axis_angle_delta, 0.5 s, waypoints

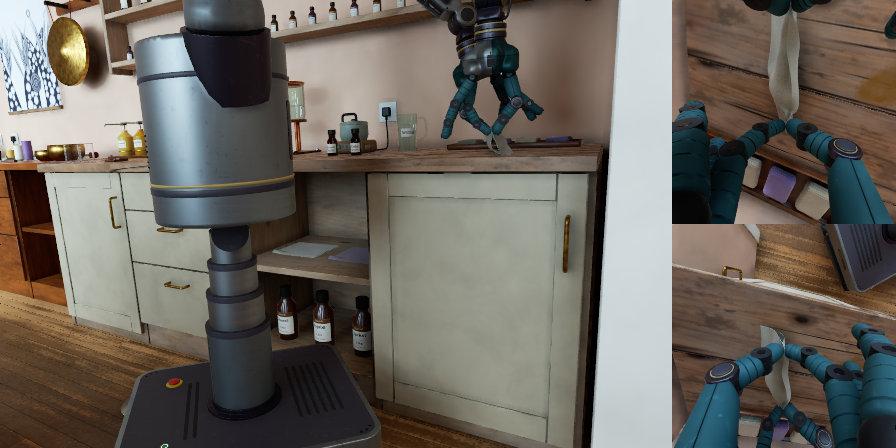R 759 1 981, 5 4 -100, -85 53 -2, 0, tips 0 -16 230, 37 125 232, 0 10 232, -37 125 232. L 856 151 984, 17 -22 -96, -83 50 -26, 0, tips 0 18 232, 37 -140 226, 0 -10 235, -37 -125 232. Camera -14 -1203 992, 24 95 -20, 97 -25 -5

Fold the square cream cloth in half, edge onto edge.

right position: -4.5 2.8 -3.5; rotation: -0.64 -0.75 -0.17 0.9; thumb: 0.0 2.4 -1.1; index: 0.0 0.0 0.0; middle: 0.0 -3.6 -2.0; ring: 0.0 0.0 0.0
left position: -4.7 3.1 -3.5; rotation: -0.59 -0.81 0.03 7.5; gripper: 0.0; thumb: 0.0 -2.9 -1.4; index: 0.0 -0.3 -0.2; middle: 0.0 4.2 -2.5; ring: 0.0 0.0 0.0
